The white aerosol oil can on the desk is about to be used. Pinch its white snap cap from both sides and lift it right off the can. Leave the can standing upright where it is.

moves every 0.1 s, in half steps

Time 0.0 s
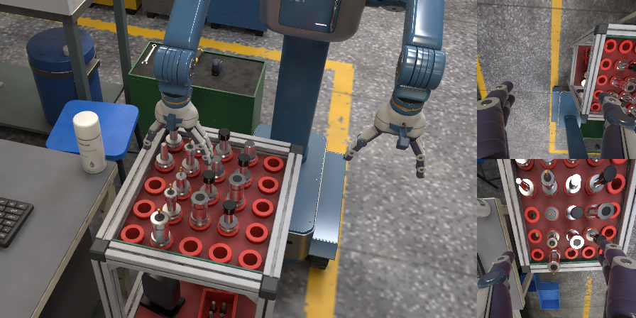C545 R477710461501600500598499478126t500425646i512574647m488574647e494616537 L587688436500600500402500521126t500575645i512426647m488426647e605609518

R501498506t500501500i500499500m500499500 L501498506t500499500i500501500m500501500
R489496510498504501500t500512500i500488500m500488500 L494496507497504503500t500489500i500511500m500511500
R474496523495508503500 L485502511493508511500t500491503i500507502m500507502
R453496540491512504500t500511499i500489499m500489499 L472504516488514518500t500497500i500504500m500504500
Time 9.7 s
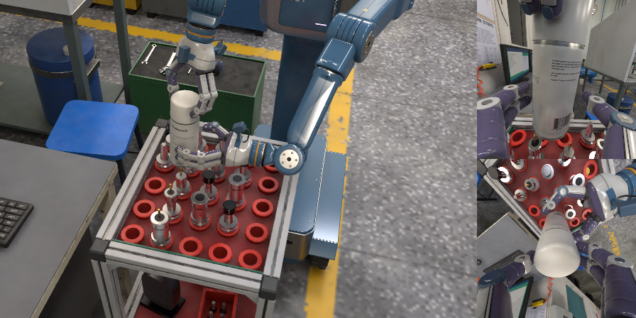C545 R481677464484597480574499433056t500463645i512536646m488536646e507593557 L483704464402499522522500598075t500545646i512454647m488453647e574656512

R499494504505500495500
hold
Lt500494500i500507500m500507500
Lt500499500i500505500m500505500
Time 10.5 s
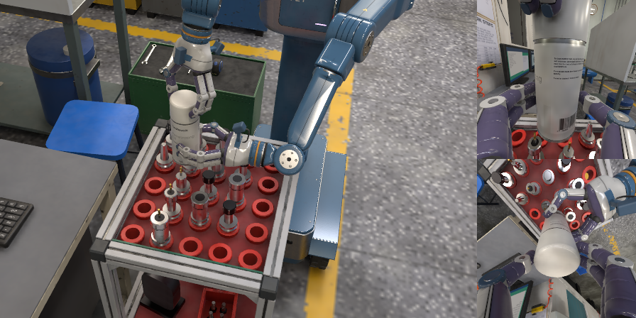C545 R481677464486597483574499432056t500463645i512536646m488536646e506594556 L483704464402499522522500598061t500540646i512462647m488462647e574656512

Lt500481496i500516497m500515497
Lt500470491i500527494m500527494
Lt500467489i500528493m500528493
Lt500466489i500530493m500529493
R503492505
R503490505
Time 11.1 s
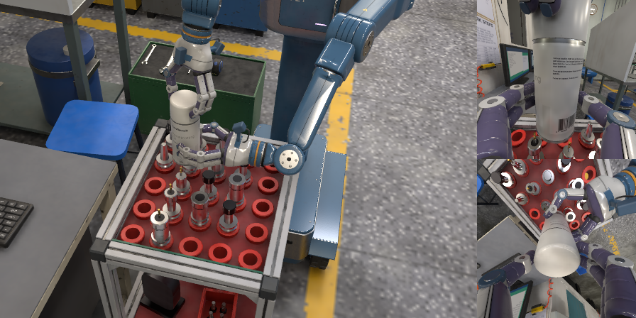C545 R481677464486597483574499433056t500463645i512536646m488536646e506594556 L483704464402499522522500598059t500538645i512462646m488463646e574656512

R501484504 Lm500529493
R501478504
R501468504
R502464507
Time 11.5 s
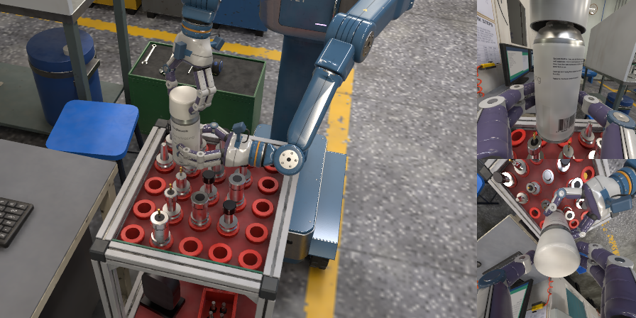C545 R481674464486597482574498433056t500463645i512536646m488536646e506594557 L483704464402500522522500598059t500538645i512462646m488463646e574656512

R502462507
R502456507
R503456505
R502464507
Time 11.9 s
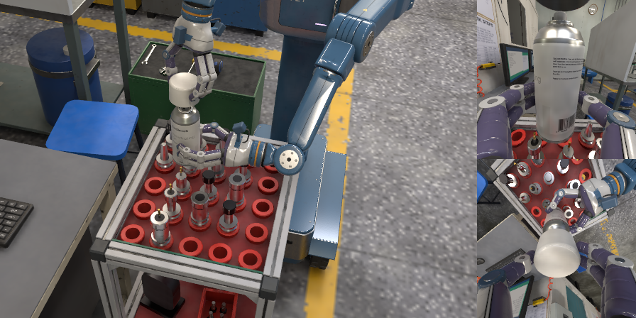C545 R481665464486597482574498433056t500463645i512536646m488536646e506592558 L483704464402499522522500598059t500538645i512462646m488463646e574656512

R502480507
hold
R501498504
hold
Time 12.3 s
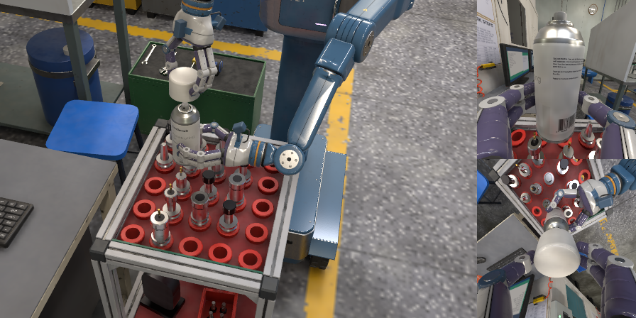C545 R481662464486597482574499433056t500463645i512536646m488536646e506592559 L483704464402499522522500598059t500538645i512462646m488463646e574656512

R499498506
R479500509
R454502512
R426504515
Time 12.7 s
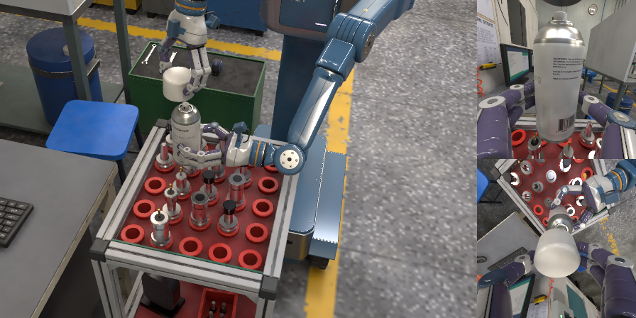C545 R476663465486597482574498433056t500463645i512536646m488536646e502592559 L483704464402499522522500598059t500538645i512462646m488463646e574656512

R405506518
R394508520500502500500
R392510521
R392516521
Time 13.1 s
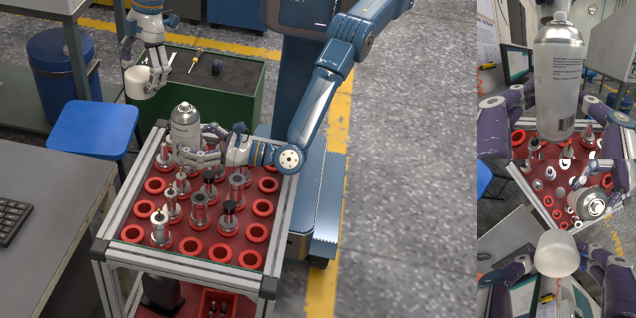C545 R455665468487598483574498432056t500463645i512536646m488536646e486595560 L483704464402499522522500598059t500538645i512462646m488463646e574656512

R394524522
R396532522502500500500
R401540519
R405552518
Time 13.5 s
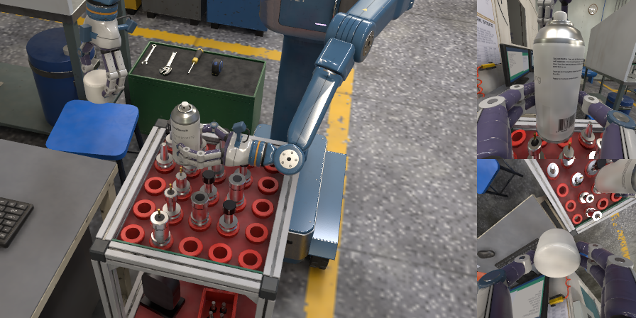C545 R432672471488598483574498433056t500463645i512536646m488536646e471602560 L483704464402499522522500598059t500538645i512462646m488463646e574656512

R413562520
R423572521
R432580519
R442588517500502502500
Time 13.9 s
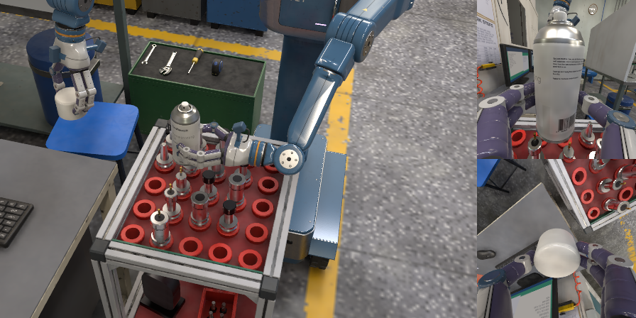C545 R415688473488598484574498433056t500463645i512536646m488536646e461613557 L483704464402499522522500598059t500538645i512462646m488463646e574656512

R453594517
R463600516
R472602514
R481604512
